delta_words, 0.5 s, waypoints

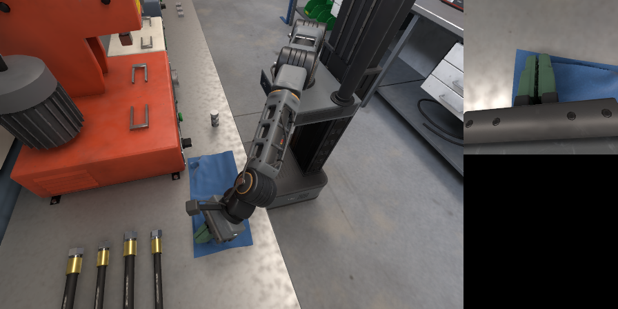R -66 553 161, -64 69 -34, -46 0 89, 2. Camera 578, 1 80 60, 100 -1 0

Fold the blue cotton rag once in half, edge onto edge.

R right 0 tipaway 0 open 28
